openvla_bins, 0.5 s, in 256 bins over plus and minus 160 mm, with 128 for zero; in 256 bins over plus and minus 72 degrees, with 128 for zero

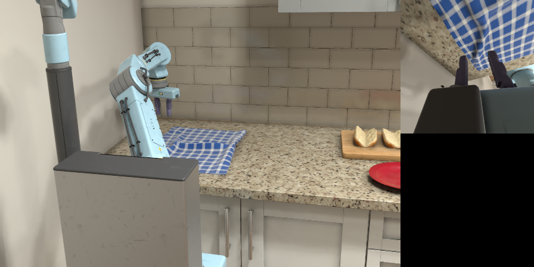R -145 -80 1789, 3 95 31, 86 13 -49, 35. Base. Camera 1541, -3 -95 -32

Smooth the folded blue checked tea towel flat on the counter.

162 139 128 129 152 136 124 128 128 128
